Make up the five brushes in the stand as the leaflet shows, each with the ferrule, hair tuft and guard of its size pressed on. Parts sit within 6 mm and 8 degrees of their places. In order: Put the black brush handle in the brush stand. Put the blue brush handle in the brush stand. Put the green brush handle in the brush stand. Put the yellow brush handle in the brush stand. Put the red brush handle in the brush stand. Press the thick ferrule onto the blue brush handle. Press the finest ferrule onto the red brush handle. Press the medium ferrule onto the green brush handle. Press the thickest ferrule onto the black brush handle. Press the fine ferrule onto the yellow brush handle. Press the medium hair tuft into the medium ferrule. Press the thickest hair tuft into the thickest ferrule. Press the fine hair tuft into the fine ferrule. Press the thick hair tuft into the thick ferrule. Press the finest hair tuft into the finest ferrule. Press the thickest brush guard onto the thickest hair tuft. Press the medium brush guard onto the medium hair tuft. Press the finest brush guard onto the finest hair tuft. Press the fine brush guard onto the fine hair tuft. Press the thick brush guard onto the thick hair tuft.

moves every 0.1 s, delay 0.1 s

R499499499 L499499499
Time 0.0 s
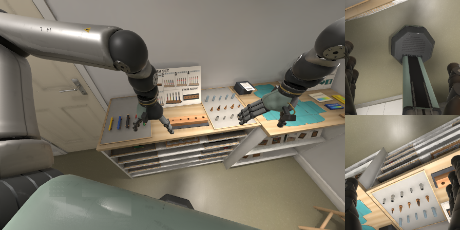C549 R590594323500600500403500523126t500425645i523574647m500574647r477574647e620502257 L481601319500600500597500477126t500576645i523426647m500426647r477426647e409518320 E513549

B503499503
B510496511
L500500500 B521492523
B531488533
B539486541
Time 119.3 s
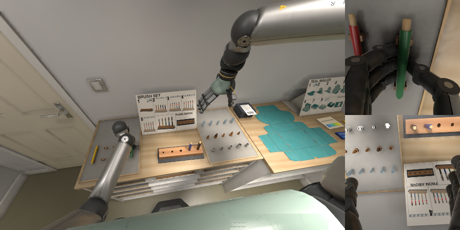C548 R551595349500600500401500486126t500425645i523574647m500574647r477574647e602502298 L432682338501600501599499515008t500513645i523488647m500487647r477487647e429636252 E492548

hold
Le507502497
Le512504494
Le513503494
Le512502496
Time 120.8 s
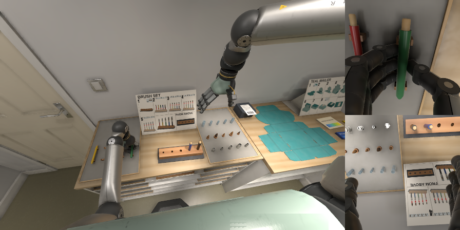C548 R551594349500600500401500486126t500425645i523574647m500574647r477574647e602502298 L432682338500600500599500515008t500513645i523488647m500487647r477487647e444638249 E492548

L500496499
L499494499
L499491500502500500500
L500489500506500501500
L500487501511500502500
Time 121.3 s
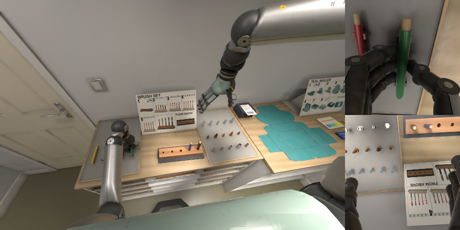C548 R551594349500600500401500486126t500425645i523574647m500574647r477574647e602502298 L432679338500600503599499515008t500513645i523488647m500487647r477487647e445638249 E492548

L499486502515500503500
L499486502516500503500
L500488502516501502500
L501489502515502501500
L502490503514503501500
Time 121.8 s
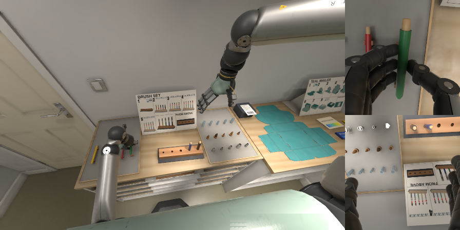C548 R551594349500600500401500486126t500425645i523574647m500574647r477574647e602502298 L432673340496595530599500514008t500513645i523488647m500487647r477487647e442640238 E492548

L503491504514504501500
L504492504514505501500
L505492504513506500500
L506492505513506500500t500487495m500507497r500507497e492500485
L507492505514507500500
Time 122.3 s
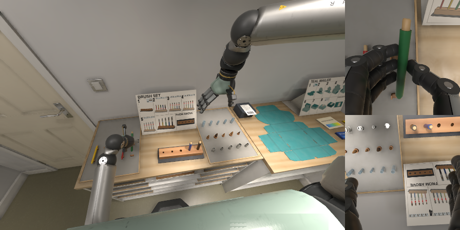C548 R551594349500600500401500486126t500425645i523574647m500574647r477574647e602502298 L435668344498585553600499505008t500513645i523488647m500487647r477487647e438641227 E492548

L508492504514508500500e488498483
L509493503513507499500
L510493503513507499500
L511493503514507499500
L512493502514507499500e485497486
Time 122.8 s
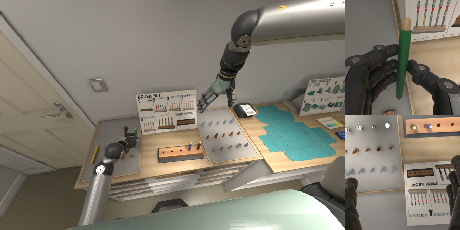C548 R551594350500600500401500486126t500425645i523574647m500574647r477574647e602502298 L440664347507569572600499491008t500513645i523488647m500488647r477488646e433640218 E492548

L513493501513507499500
L512493500513506498500
L517493498514506497500
L521494496515506497500
L525493493516506496500
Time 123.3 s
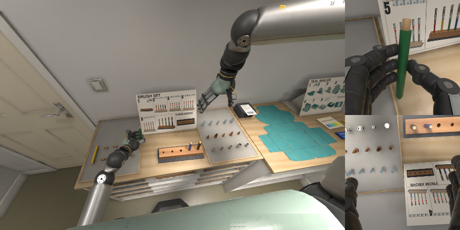C548 R551594350500600500401500486126t500425645i523574647m500574647r477574647e602502298 L449660348519549585598500479008t500513645i523488647m500488646r477488646e429638209 E492548

L529492491517507495500
L531493490516507495500
L532494488515507495500e504497490
L535493488514507495500
L535495488512507496500
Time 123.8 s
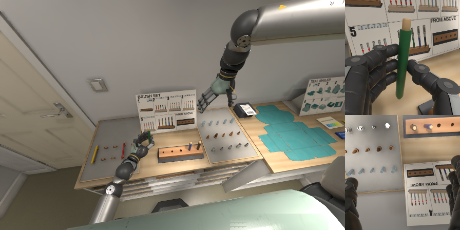C548 R551594350500600500401500486126t500425645i523574647m500574647r477574647e602502299 L466656343533520592594499466008t500513645i523488647m500488646r477488646e433636201 E492548

L536495488510507496500
L536497488508506497500
L535498489506505498500
L534500490503505498500
L533503491502505498500
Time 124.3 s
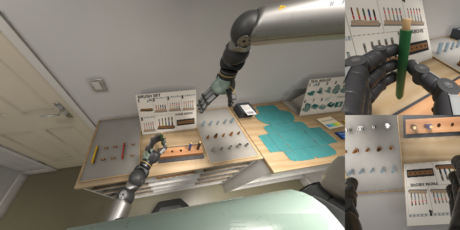C548 R551594350500600500401500486126t500425645i523574647m500574647r477574647e602502299 L486653338544504590590500456008t500513645i523488647m500488646r477488646e438636199 E492548

L533504491502505499500
L534506492501504499500
L534507493501503499500
L533507492501503500500
L529507492500503500500
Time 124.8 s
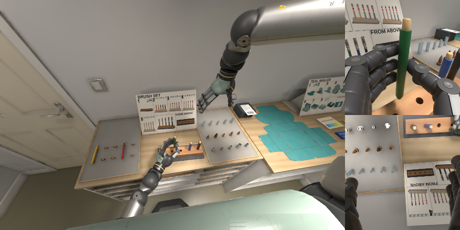C548 R551594350500600500401500486126t500425645i523574647m500574647r477574647e602502299 L505657334550501586586500450008t500513645i523488647m500488646r477488646e445636201 E492548

L520505494500502500500
L512502496
L505500498
L501500498
hold
